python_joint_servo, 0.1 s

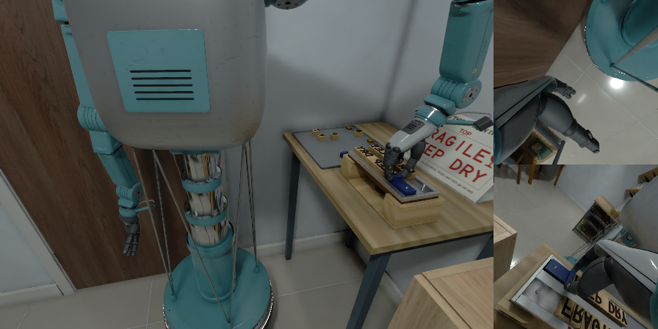R joints 66 118 -139 93 132 -56 -168, -94 -522 905, -6 -1 -100, -27 96 1, 12, tips 15 28 124, 15 65 125, 7 45 63. L joints -10 4 -8 24 -6 -31 28, -74 279 542, -82 -3 -57, -54 -29 79, 96, tips 15 12 123, 21 -106 124, 4 -106 125. Torso joints 418. Base. Camera -648 -204 1268, 85 8 -52, 8 -100 -3
right.servo_j([1.152, 2.057, -2.423, 1.616, 2.310, -0.985, -2.933])
right.gripper.move(0.012)
right.move_thumb(0.015, 0.028, 0.124)
right.move_index(0.015, 0.065, 0.125)
right.move_middle(0.007, 0.045, 0.063)
left.servo_j([-0.167, 0.078, -0.148, 0.419, -0.112, -0.548, 0.489])
left.gripper.move(0.096)
left.move_thumb(0.015, 0.012, 0.123)
left.move_index(0.021, -0.106, 0.124)
left.move_middle(0.004, -0.106, 0.125)
torso.move(0.418)
base.move(0.000, 0.000, 0.000)

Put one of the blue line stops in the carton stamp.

right.servo_j([1.201, 2.069, -2.442, 1.608, 2.275, -1.001, -2.911])
right.gripper.move(0.000)
right.move_thumb(0.016, 0.048, 0.118)
right.move_index(0.019, 0.046, 0.119)
left.servo_j([-0.174, 0.080, -0.147, 0.434, -0.110, -0.556, 0.487])
